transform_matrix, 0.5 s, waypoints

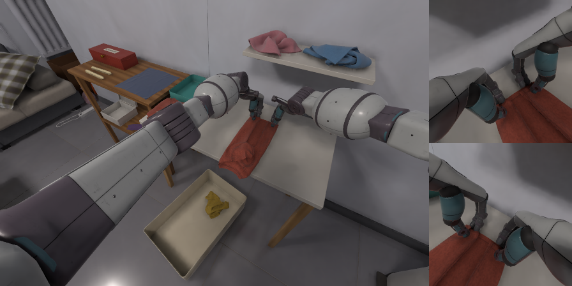R 970 -141 764, 0 23 -97, 99 -15 -4, 14, tips 22 41 153, 30 76 154, 6 74 154. L 1001 -43 764, -14 -18 -97, -87 49 3, 12, tips 22 -41 153, 30 -72 155, 6 -74 154. Base. Head 12 48. Camera 215 17 1381, 66 14 -74, 21 -98 0
right matrix: 0.155 0.988 -0.001 0.970 0.962 -0.151 0.226 -0.141 0.223 -0.036 -0.974 0.764; gripper: 0.014; thumb: 0.022 0.041 0.153; index: 0.030 0.076 0.154; middle: 0.006 0.074 0.154
left matrix: -0.468 -0.873 -0.136 1.001 -0.855 0.486 -0.181 -0.043 0.224 0.032 -0.974 0.764; gripper: 0.012; thumb: 0.022 -0.041 0.153; index: 0.030 -0.072 0.155; middle: 0.006 -0.074 0.154
base: 0.000 0.000 0.000
head: 0.209 0.837

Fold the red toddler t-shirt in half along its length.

right matrix: 0.156 0.988 -0.004 0.968 0.962 -0.151 0.228 -0.140 0.225 -0.040 -0.974 0.763; gripper: 0.000; thumb: 0.021 0.049 0.153; index: 0.030 0.067 0.155; middle: 0.006 0.067 0.154
left matrix: -0.467 -0.873 -0.141 1.000 -0.854 0.487 -0.183 -0.043 0.228 0.035 -0.973 0.763; gripper: 0.000; thumb: 0.022 -0.049 0.154; index: 0.030 -0.060 0.154; middle: 0.006 -0.065 0.154
head: 0.209 0.838
